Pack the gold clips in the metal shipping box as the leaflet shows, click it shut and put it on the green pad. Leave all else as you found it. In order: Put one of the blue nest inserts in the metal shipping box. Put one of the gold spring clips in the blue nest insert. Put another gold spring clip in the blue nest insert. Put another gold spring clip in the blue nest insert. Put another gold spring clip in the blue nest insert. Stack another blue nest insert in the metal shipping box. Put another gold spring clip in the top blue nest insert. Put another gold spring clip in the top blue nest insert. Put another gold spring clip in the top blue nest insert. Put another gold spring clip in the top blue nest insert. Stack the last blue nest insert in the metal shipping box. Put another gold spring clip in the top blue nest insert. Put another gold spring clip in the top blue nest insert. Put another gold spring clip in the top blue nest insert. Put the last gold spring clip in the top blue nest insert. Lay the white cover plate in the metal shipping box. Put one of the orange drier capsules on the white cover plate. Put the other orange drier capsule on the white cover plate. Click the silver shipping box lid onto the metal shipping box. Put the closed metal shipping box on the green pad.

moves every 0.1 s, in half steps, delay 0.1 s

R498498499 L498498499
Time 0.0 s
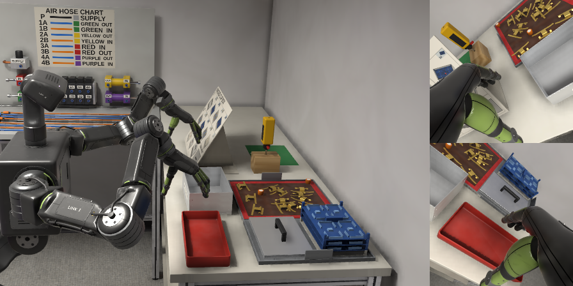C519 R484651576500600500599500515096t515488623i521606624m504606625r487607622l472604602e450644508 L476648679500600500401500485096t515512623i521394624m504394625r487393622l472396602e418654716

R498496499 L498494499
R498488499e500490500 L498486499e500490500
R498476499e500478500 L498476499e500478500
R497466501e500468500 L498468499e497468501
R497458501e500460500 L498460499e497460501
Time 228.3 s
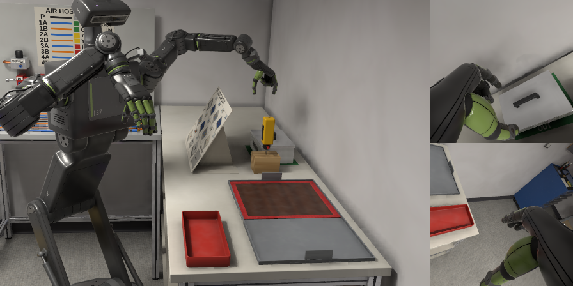C519 R452598565500600500575500433096t515488623i521606624m504606625r487607622l472604602e378590547 L557616758500600500403500477047t515496624i515411625m506456574r490460566l478460559e461572779

L496496500
hold
hold
hold
hold
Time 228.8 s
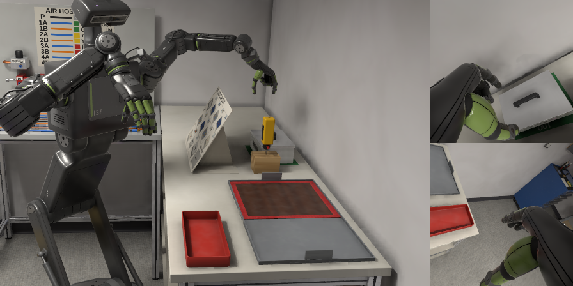C519 R452598565500600500575500433096t515488623i521606624m504606625r487607622l472604602e378590547 L557616758500600500403500477047t515496624i515411625m506456574r490460566l478460559e461572779

hold
hold
hold
hold
hold
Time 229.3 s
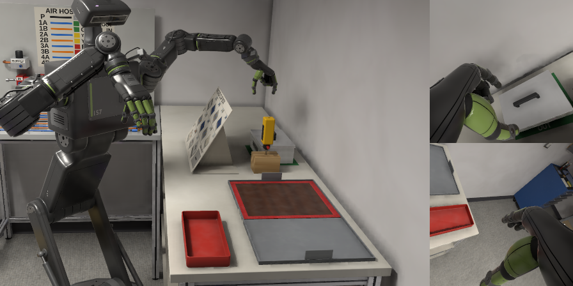C519 R452598565500600500575500433096t515488623i521606624m504606625r487607622l472604602e378590547 L557616758500600500403500477047t515496624i515411625m506456574r490460566l478460559e461572779

done
